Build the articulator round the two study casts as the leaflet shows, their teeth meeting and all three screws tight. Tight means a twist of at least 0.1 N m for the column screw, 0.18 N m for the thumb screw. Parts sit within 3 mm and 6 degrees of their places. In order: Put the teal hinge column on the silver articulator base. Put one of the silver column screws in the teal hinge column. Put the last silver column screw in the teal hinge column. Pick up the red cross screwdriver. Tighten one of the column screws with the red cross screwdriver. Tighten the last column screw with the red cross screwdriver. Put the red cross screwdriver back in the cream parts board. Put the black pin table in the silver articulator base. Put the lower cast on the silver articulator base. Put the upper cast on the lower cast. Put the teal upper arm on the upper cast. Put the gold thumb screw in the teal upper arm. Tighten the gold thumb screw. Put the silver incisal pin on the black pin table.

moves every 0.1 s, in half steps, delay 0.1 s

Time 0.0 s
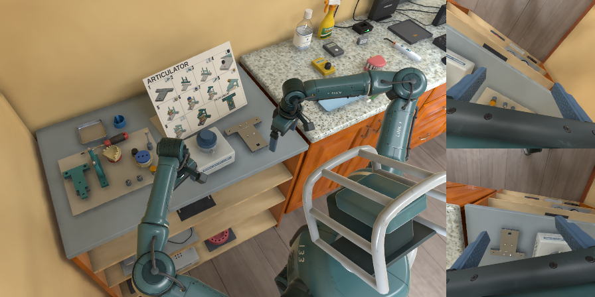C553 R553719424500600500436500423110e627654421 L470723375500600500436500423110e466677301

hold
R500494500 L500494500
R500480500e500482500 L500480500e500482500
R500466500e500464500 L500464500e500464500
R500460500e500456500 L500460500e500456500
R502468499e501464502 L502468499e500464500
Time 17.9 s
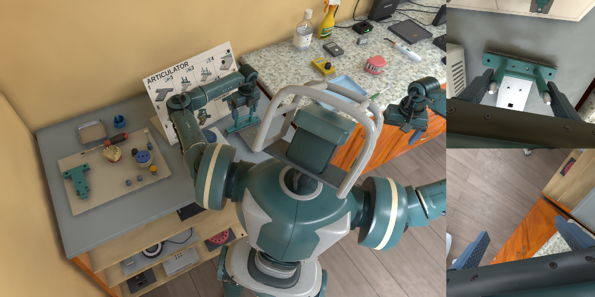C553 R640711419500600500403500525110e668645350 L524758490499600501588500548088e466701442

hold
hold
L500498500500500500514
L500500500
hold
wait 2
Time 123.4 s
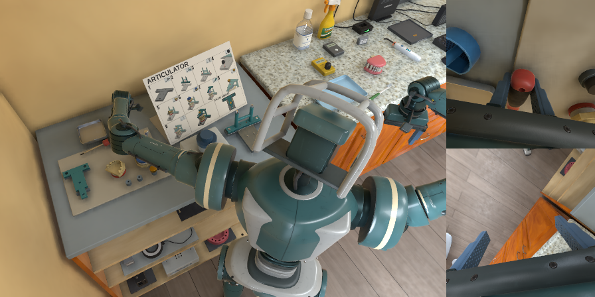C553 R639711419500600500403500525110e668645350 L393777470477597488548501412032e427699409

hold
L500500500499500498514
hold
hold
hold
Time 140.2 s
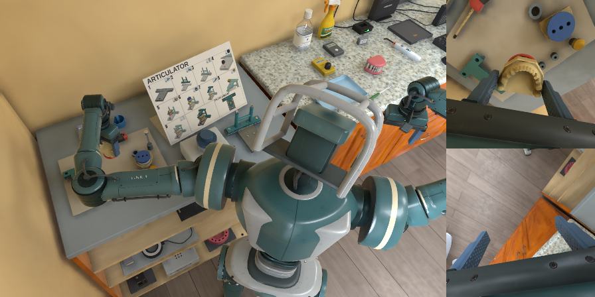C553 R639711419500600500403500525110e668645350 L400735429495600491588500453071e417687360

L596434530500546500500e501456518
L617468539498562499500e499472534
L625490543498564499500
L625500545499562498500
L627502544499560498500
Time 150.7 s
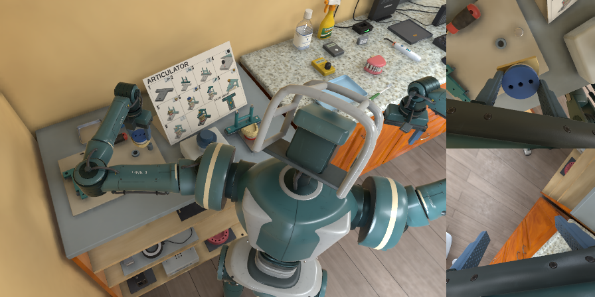C553 R639711419500600500403500525110e668645350 L430732442500600501597500474058e416687371

L618486541498492501500
L621496544500492500500
L626500541502492499500
L630500538501492498500
L629500536499492498500
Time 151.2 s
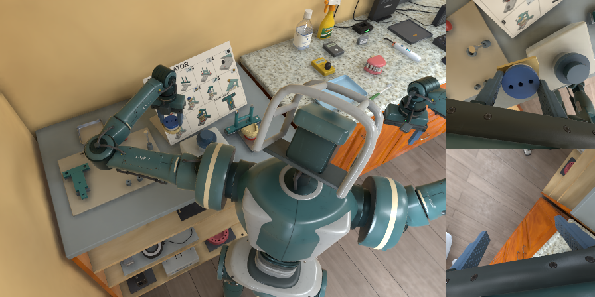C553 R639711419500600500403500525110e668645350 L462729453499600501598501482058e420689396

Re500500500 L626500539500492500500e552502608
L624498541500492500500
L624496541502492499500
L623498537500492500500
L623498537500492500500
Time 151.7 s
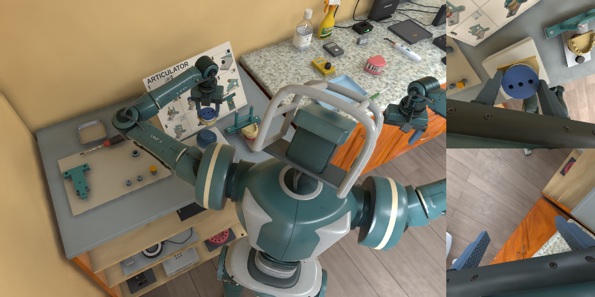C553 R639711419500600500403500525110e668645350 L491729463499600500599501488058e433689419

L623498537499492498500
L623500537501492498500
L614522534502494499500
L602550529502494499500e587512543
L568576520e552524522
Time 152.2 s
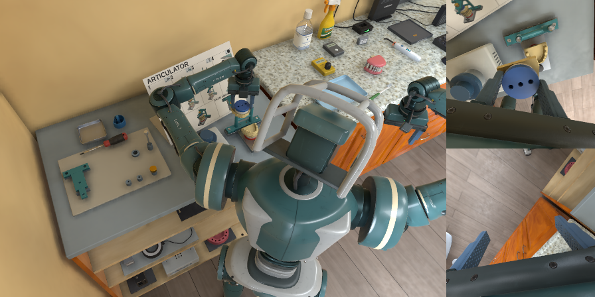C553 R640711419500600500403500525110e668645350 L526732474499600500600501495058e462691442

L530588510
L502578501
L494556500
L496530501
hold
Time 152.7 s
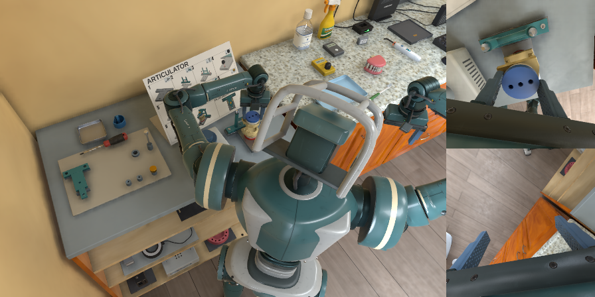C553 R639711419500600500403500525110e668645350 L532750476500600500600500497058e465698442

hold
hold
L500500500
L501504502500498500500
L502508501
L502510499
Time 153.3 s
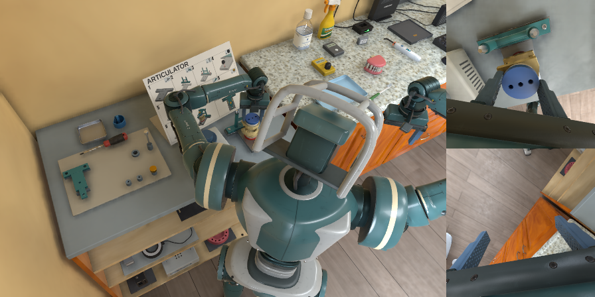C553 R639711419500600500403500525110e668645350 L532751476500600500600500498058e465698442

L500512500
L500512500
L500510500
L500510500
L500508500
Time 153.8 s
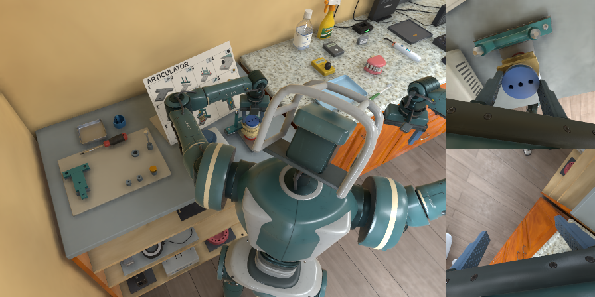C553 R639711419500600500403500525110e668645350 L532755476500600500600500498058e465699442

hold
hold
L500500500
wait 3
L500500500500500500514
hold
hold
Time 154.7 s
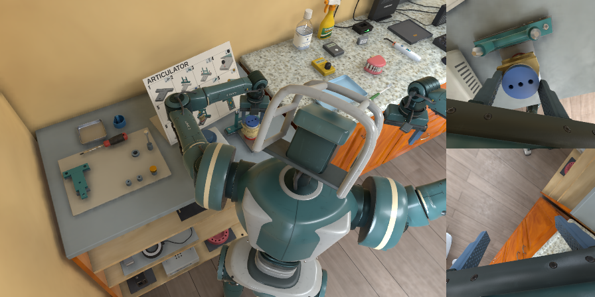C553 R639711419500600500403500525110e668645350 L532755476499600500600501498070e465700442

hold
hold
L500484500
L498464501
L491434498
L481414493
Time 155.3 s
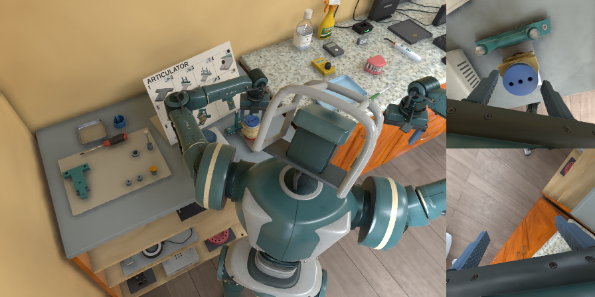C553 R639711419500600500403500525110e668645350 L532751476500600501600500498072e465698442

L444418481500496500500
L401442466500490500500
L374470459500488500500
L367488457498488501500
L367498457498488501500
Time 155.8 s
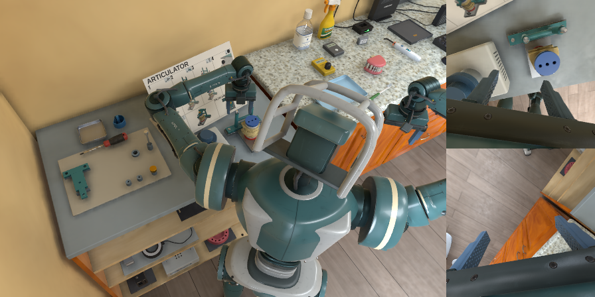C553 R639711419500600500403500525110e668645350 L511734469500600501600500504072e444691430

L367502457498488501500
L366502460498488501500
L366502460498490501500
L367500459500490500500
L369498457500488500500
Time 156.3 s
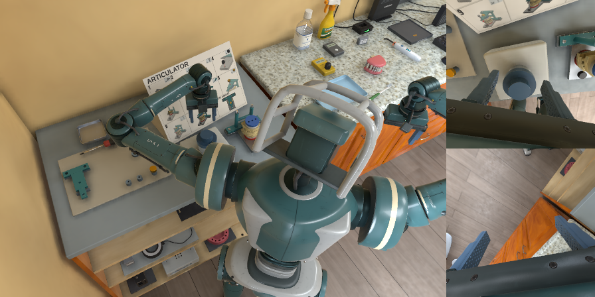C553 R639711419500600500403500525110e668645350 L476734457500600501599500514072e422690401

L368500455498488501500
L368502455499490502500e470492390
L371502456501490502500
L371502456500488500500
L371502456498488501500
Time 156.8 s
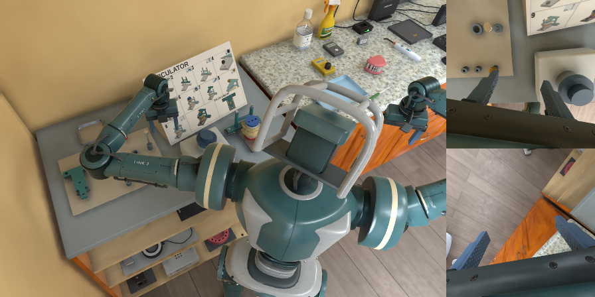C553 R639711419500600500403500525110e668645350 L445734446500600501597500523072e416688377

L367502459498488501500
L368502461501488502500e503500445
L368502461501488502500
L372502460501490502500
L376502459500490500500
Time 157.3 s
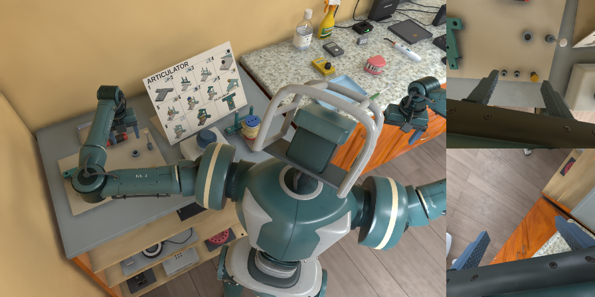C553 R639711419500600500403500525110e668645350 L408735434500600501594499534072e417686359

L373502458500488500500e502500491
L371502456501488502500e500504500
L371514458501488502500e497506518
L375530463501488502500e495506533
L401566474499490502500e497512538
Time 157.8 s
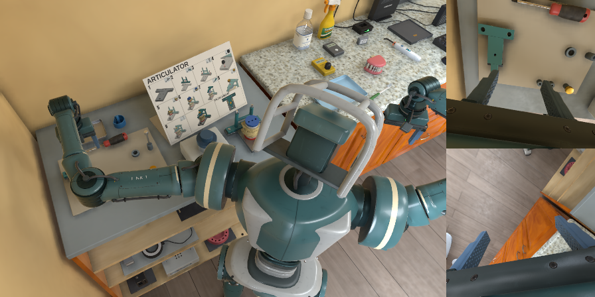C553 R639711419500600500403500525110e668645350 L374737422501600501590499544072e417687361

L433600484e496518537
Re501504498 L467618493e498526528
L489614499e500522521
L501590502e501520516
L500560500
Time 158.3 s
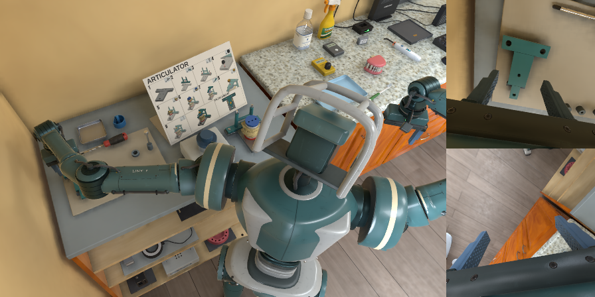C553 R639711419500600500403500525110e668646350 L362763418500600500588500547072e416692368

L501530502
L501512502
hold
hold
L500512500500500500486
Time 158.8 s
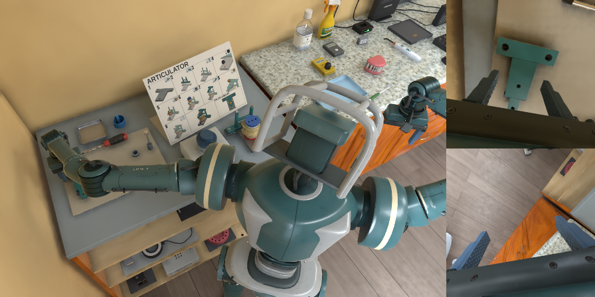C553 R640711419500600500403500525110e668645350 L362769418500600500588500547072e416693369

L500526500
L501530502
L502526501
L502516499502500499500
hold
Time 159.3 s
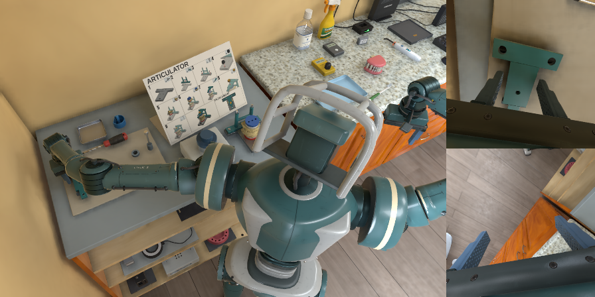C553 R639711419500600500403500525110e668645350 L363775418500600500588500547058e416694371

hold
hold
L500500500500500500460
L500500500500500500460
L500500500500500500460
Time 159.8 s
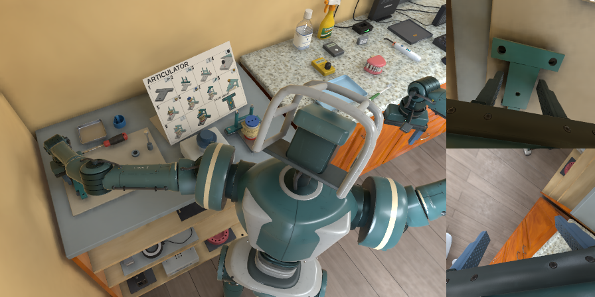C553 R639711419500600500403500525110e668645350 L362775418500600501588499547048e416694371

L500500500500500500460
L500496500500500500490
L500482500500500500490
L498460501500500500490
L500430500
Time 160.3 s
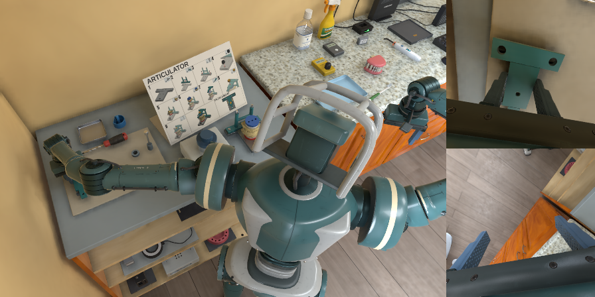C553 R639711419500600500403500525110e668645350 L362773418500600501588499547044e416693370

L502404499
L503382497e500478473
L508374500e502480479
L527378509e504476478
L554392520e501480481
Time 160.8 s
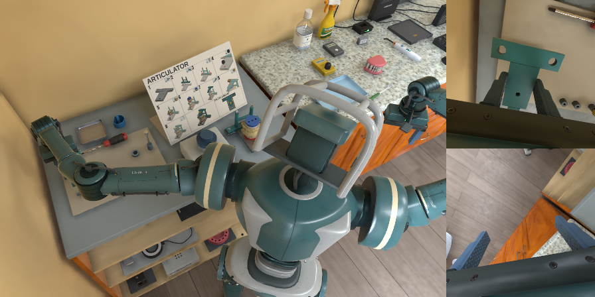C553 R639711419500600500403500525110e668645350 L363745418500600501588500547044e416687363

L586426531
L610462541
L623490544
L626496547
L628500546e498508509
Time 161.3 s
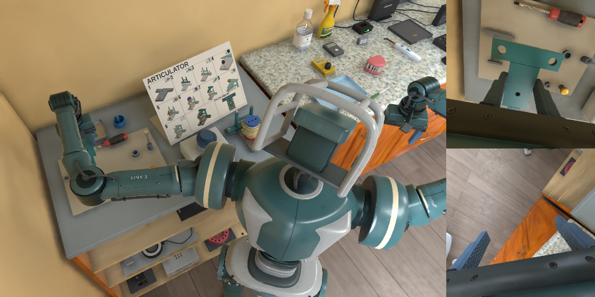C553 R639711419500600500403500525110e668644350 L388731427499600501588500547044e417684358

L628500548
L628500548
L630500546
L629502544
L629500544e498512565
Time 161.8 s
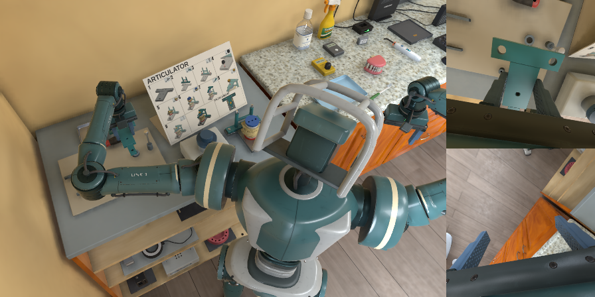C553 R639711419500600500403500525110e668645350 L421731440499600501588500547044e416685366

L627502542
L625502543
L622500542
L622498542
L625498543
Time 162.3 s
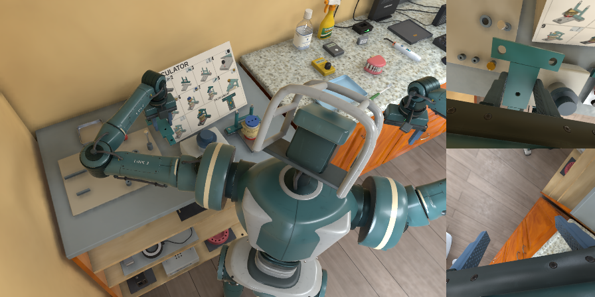C553 R639711419500600500403500525110e668645350 L453732451500600501588500547044e418688389

L626500547500498500500
L627500549
L628498548
L627496544e572504606
L627496542
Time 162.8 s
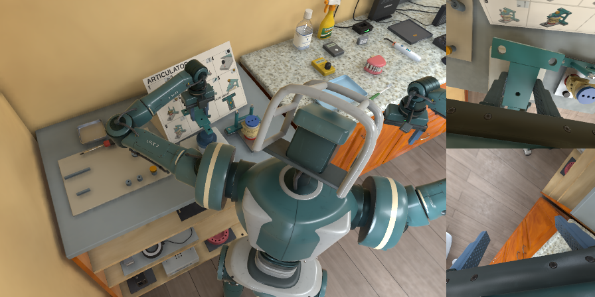C553 R639711419500600500403500525110e668645350 L486732464499600501588500548044e433691419

L625498543
L625500543
L623508544
L618518541
L590544530
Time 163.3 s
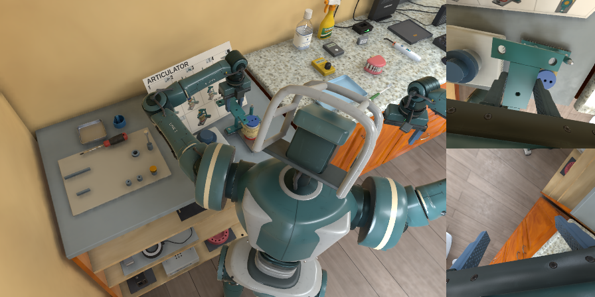C553 R639711419500600500403500525110e668645350 L519732476499600500588500548044e458692440

L556564519
L524564510
L505546503
L498524499
hold
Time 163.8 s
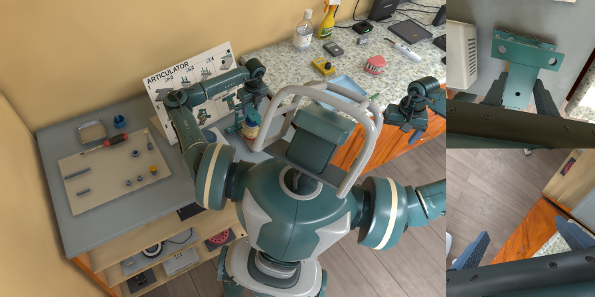C553 R639711419500600500403500525110e668645350 L529746479500600501588500548044e465698442

hold
hold
L501500502
L502504506
L502510508500502500500
L501512504
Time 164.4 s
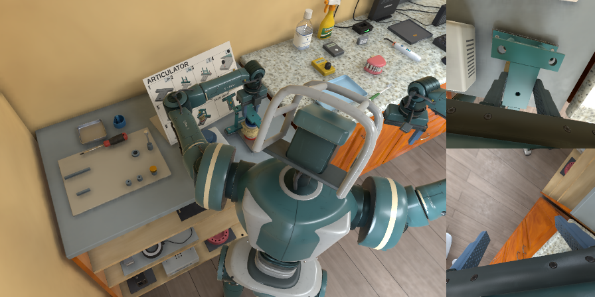C553 R639711419500600500403500525110e668645350 L529747480500600501588500548044e465698442

L500512500
L499510498
L500510500
L499512502
L501512502
